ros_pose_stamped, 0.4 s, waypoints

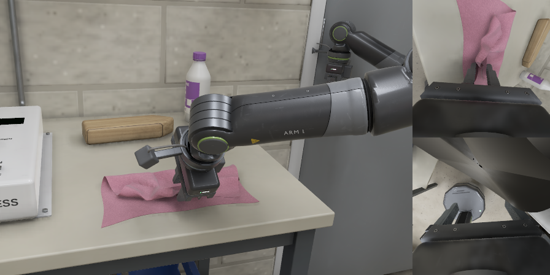R 325 -234 855, 0 0 -100, 0 -100 0, 110. L 443 520 851, 45 -42 -79, 58 -54 61, 24. Camera 129 1100 1207, 40 -84 -37, -89 -44 6
right_pose: {position: {x: 0.3254, y: -0.2341, z: 0.8549}, orientation: {x: 1.000, y: 0.000, z: -0.001, w: 0.001}}
right_gripper: {position: 0.1100}
left_pose: {position: {x: 0.4434, y: 0.5199, z: 0.8505}, orientation: {x: 0.867, y: 0.378, z: 0.129, w: 0.298}}
left_gripper: {position: 0.0240}

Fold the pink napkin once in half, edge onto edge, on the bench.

right_pose: {position: {x: 0.3251, y: -0.2340, z: 0.8550}, orientation: {x: 1.000, y: 0.000, z: 0.000, w: 0.001}}
left_pose: {position: {x: 0.4203, y: 0.5428, z: 0.9077}, orientation: {x: 0.867, y: 0.378, z: 0.129, w: 0.298}}
